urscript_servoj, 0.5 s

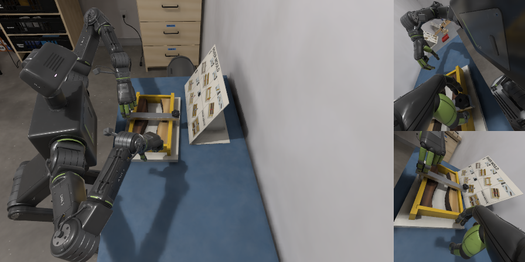R joints 144 73 -118 138 109 -60 15, 319 -179 126, 0 0 -100, 65 76 0, 49, tips 15 15 125, 24 79 125, 7 79 125, -10 40 66, -21 39 59. L joints 142 54 -118 140 133 -44 -20, 242 82 113, -1 -1 -100, 0 100 -1, 47, tips 15 -16 124, 24 -78 125, 7 -78 125, -10 -40 66, -21 -39 60. Torso joints 280. Base. Camera 334 -766 946, 18 61 -77, 97 -24 4
servoj([2.5191, 1.2717, -2.0597, 2.4036, 1.8980, -1.0442, 0.2672]) # right
rq_move(126) # right
set_thumb([0.015, 0.015, 0.125]) # right
set_index([0.024, 0.079, 0.125]) # right
set_middle([0.007, 0.079, 0.125]) # right
set_ring([-0.010, 0.040, 0.066]) # right
set_little([-0.021, 0.039, 0.059]) # right
servoj([2.4746, 0.9400, -2.0542, 2.4491, 2.3275, -0.7628, -0.3456]) # left
rq_move(130) # left
set_thumb([0.015, -0.016, 0.124]) # left
set_index([0.024, -0.078, 0.125]) # left
set_middle([0.007, -0.078, 0.125]) # left
set_ring([-0.010, -0.040, 0.066]) # left
set_little([-0.021, -0.039, 0.060]) # left
set_torso([0.280])
set_base([0.000, 0.000, 0.0000])

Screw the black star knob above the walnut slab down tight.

set_index([0.023, 0.079, 0.125]) # right
set_middle([0.007, 0.078, 0.125]) # right
set_little([-0.021, 0.039, 0.060]) # right
servoj([2.4736, 0.9389, -2.0531, 2.4480, 2.3286, -0.7645, -0.3481]) # left
rq_move(167) # left
set_thumb([0.015, -0.023, 0.124]) # left
set_index([0.024, -0.070, 0.125]) # left
set_middle([0.007, -0.069, 0.125]) # left
set_ring([-0.010, -0.040, 0.065]) # left
